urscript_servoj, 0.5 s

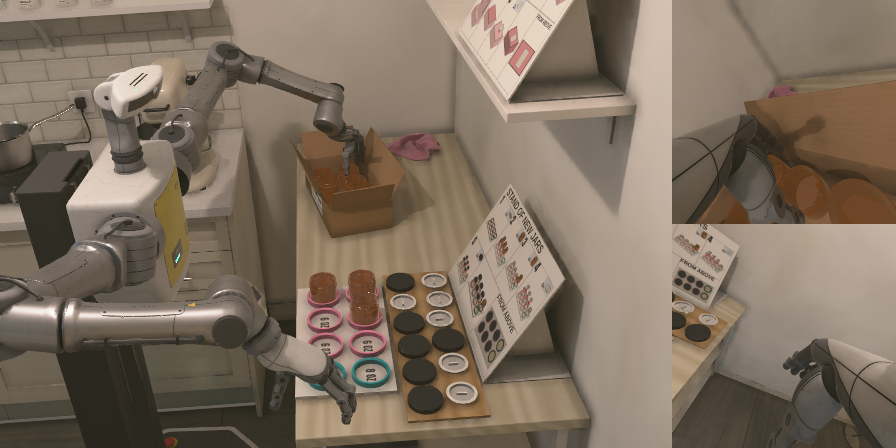R joints 83 124 -87 116 -87 48 -156, 447 -515 252, 0 0 -100, 99 -17 0, 104, tips 9 -10 133, 25 112 135, 6 113 135, -11 113 131. L joints 89 100 -113 90 -113 52 -94, 533 669 113, 5 0 -100, -46 -89 -2, 54, tips 11 -3 134, 16 -99 135, 7 -47 80, -11 -43 71. Torso joints 716. Base. Camera 539 -1391 1101, -3 86 -50, 100 1 -5
servoj([1.4459, 2.1558, -1.5205, 2.0221, -1.5205, 0.8380, -2.7223]) # right
rq_move(0) # right
set_thumb([0.009, -0.010, 0.133]) # right
set_index([0.025, 0.112, 0.135]) # right
set_middle([0.006, 0.113, 0.135]) # right
set_ring([-0.011, 0.113, 0.131]) # right
servoj([1.5601, 1.7404, -1.9720, 1.5637, -1.9800, 0.9012, -1.6433]) # left
rq_move(121) # left
set_thumb([0.011, -0.003, 0.134]) # left
set_index([0.016, -0.099, 0.135]) # left
set_middle([0.007, -0.047, 0.080]) # left
set_ring([-0.011, -0.043, 0.071]) # left
set_torso([0.716])
set_base([0.000, 0.000, 0.0000])

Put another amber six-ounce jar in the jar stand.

servoj([1.4450, 2.1547, -1.5217, 2.0224, -1.5224, 0.8363, -2.7206]) # right
set_middle([0.007, 0.113, 0.135]) # right
servoj([1.5641, 1.6978, -2.0484, 1.5500, -2.0032, 0.8457, -1.5756]) # left
set_index([0.016, -0.100, 0.135]) # left
set_middle([0.007, -0.047, 0.081]) # left
set_ring([-0.011, -0.043, 0.072]) # left
set_torso([0.717])
set_base([0.000, 0.000, -0.0001])
